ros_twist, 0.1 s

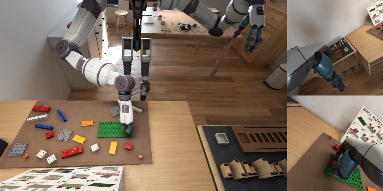R 749 -70 43, 5 0 -100, 100 -8 5, 1, tips 24 41 133, 27 69 134, 9 54 92. L 455 544 411, 0 0 -100, -100 0 0, 119, tips 21 13 152, 30 -130 154, 6 -130 154. Base. Camera 1140 -51 748, -66 9 -74, 6 100 6

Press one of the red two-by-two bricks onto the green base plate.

right_twist: {linear: {x: 0.002, y: 0.000, z: -0.035}, angular: {x: 0.00, y: 0.00, z: 0.00}}
right_gripper: {position: 0.000}
right_thumb: {thumb_x: 0.000, thumb_y: 0.003, thumb_z: 0.012}
right_index: {index_x: 0.000, index_y: 0.000, index_z: 0.000}
right_middle: {middle_x: 0.000, middle_y: 0.000, middle_z: 0.000}
left_twist: {linear: {x: 0.000, y: 0.000, z: 0.000}, angular: {x: 0.00, y: 0.00, z: 0.00}}
left_gripper: {position: 0.119}
left_thumb: {thumb_x: 0.000, thumb_y: 0.000, thumb_z: 0.000}
left_index: {index_x: 0.000, index_y: 0.000, index_z: 0.000}
left_middle: {middle_x: 0.000, middle_y: 0.000, middle_z: 0.000}
cmd_vel: {linear: {x: 0.000, y: 0.000}, angular: {z: 0.00}}
